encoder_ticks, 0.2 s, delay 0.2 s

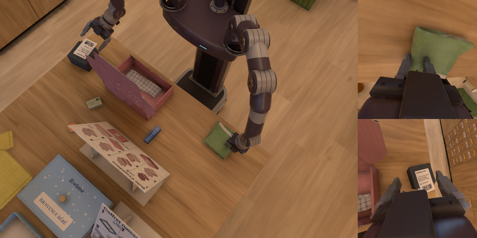R joints 28 18 38 117 -1 -37 -37, 441 -387 199, 63 -32 -71, 2 -90 43, 94. L joints 44 57 27 72 17 33 -59, 371 445 22, 0 -22 -98, 0 -98 22, 36. Torso joints 805. Base. Camera 864 449 1355, -31 -20 -93, -63 78 4
2367,2249,2478,3375,2034,1624,1630,94,2554,2700,2357,2868,2236,2429,1378,36,805,0,0,2048

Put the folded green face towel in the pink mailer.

2367,2249,2478,3375,2034,1625,1630,94,2556,2709,2353,2859,2255,2455,1361,27,805,0,0,2048
